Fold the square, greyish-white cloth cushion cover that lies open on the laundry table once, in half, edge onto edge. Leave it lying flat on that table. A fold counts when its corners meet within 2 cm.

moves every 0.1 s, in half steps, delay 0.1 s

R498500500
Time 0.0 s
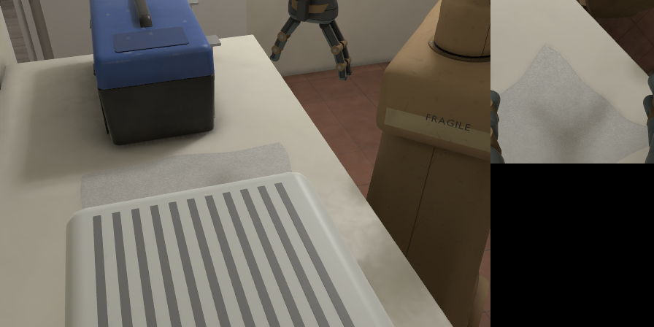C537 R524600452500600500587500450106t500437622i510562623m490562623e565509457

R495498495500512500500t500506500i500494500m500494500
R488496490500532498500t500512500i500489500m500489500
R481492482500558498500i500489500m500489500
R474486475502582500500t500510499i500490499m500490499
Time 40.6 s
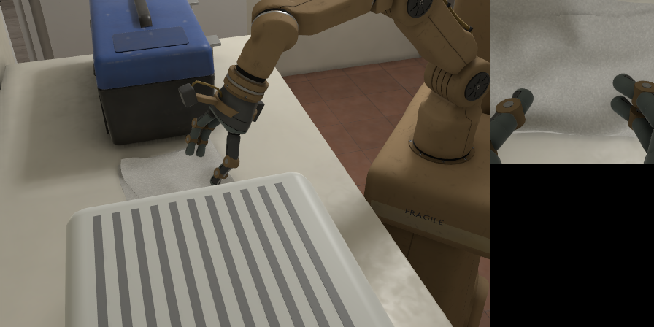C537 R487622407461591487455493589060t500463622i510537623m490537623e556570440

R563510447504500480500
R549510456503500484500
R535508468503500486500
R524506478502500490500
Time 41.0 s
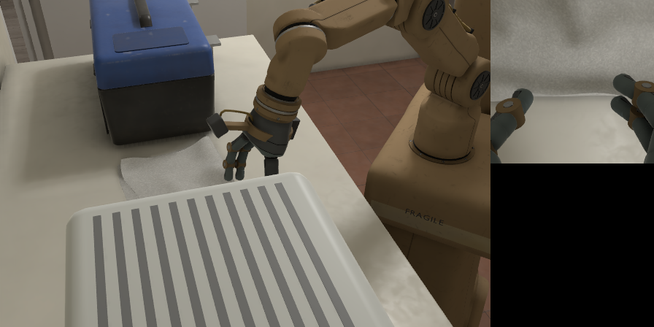C537 R501623396473596491454495589060t500463622i510537623m490537623e557573434

R512504488
hold
hold
hold
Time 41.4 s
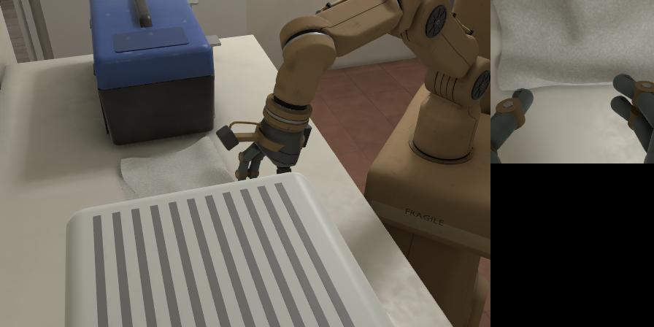C537 R503624394475597492454496589060t500463622i510537623m490537623e558573433

hold
R496510501500500498500
R494522501503502494500
R492532500503502493500
R492538500501500492500
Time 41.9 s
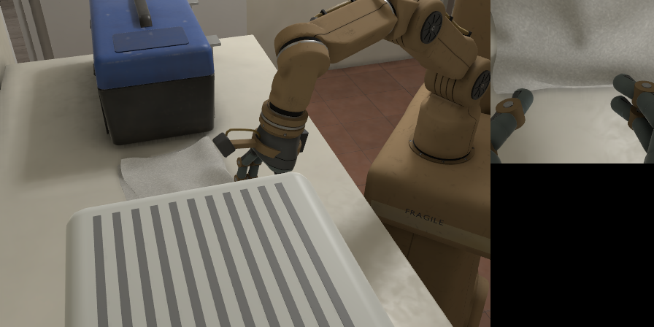C537 R502628394479598494455496589060t500463622i510537623m490537623e555576432

R493542503501500492500
R495540503503500493500
R498532502503500494500
R500522500501500496500
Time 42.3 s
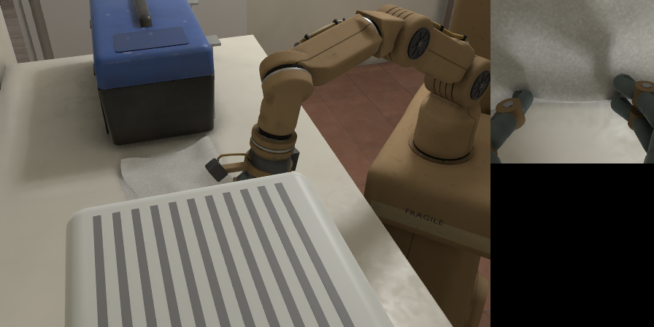C537 R502637394484599496455497589060t500463622i510537623m490537623e552581430

R502514500
R502510500
hold
hold
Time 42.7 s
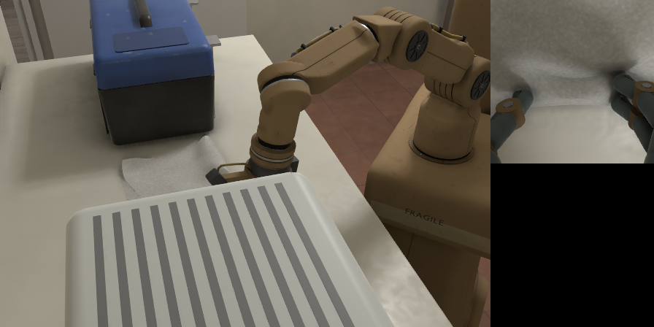C537 R502639394485599495455497589060t500463622i510537623m490537623e552581430

hold
R502486502500500502500t500497500i500503500m500503500
R507468505497500504500t500495500i500505500m500505500
R518442514495500505500
R528422524495500505500t500498500i500502500m500502500
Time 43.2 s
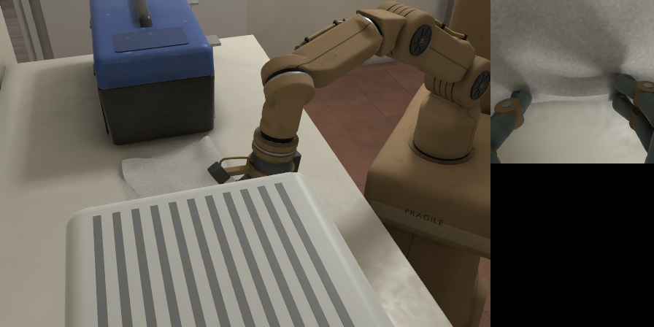C537 R503634395483598494455498589066t500460622i510540623m490540623e556575433

R537418531496500501500t500494500i500506500m500506500
R544424535496500499500t500494500i500506500m500506500
R550428538497500495500
R553434541499500494500
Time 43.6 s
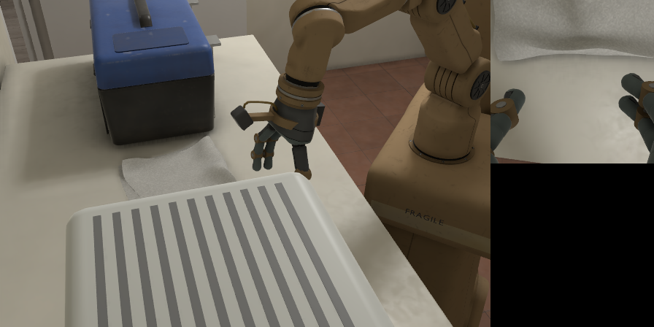C537 R512616402481598490455500589077t500454623i510545623m490545623e566563442

R546446535501500494500
R537460529501500494500
R527472521501500494500
R517480515501500494500
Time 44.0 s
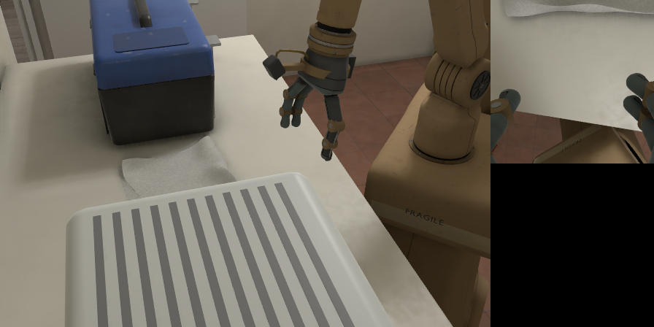C537 R522605409484598489455503589080t500453622i510547623m490547623e573558447

R509490508
hold
hold
hold
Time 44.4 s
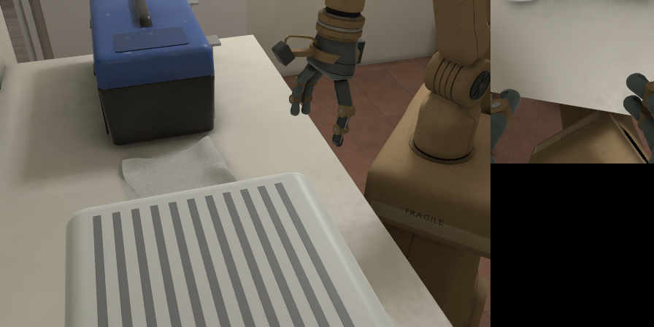C537 R524603411486598489454503589080t500453622i510547623m490547623e574558448

hold
hold
hold
hold
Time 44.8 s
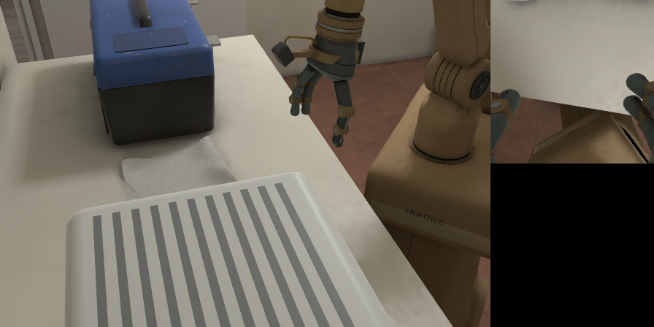C537 R524603411486598490454503589080t500453622i510547623m490547623e574558448

hold
hold
hold
hold
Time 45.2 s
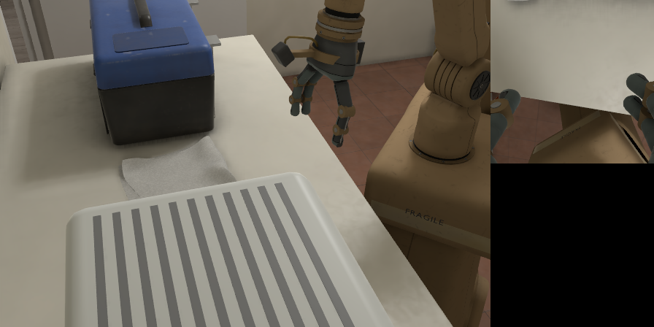C537 R524603411486598490454503589080t500453622i510547623m490547623e574558448

done
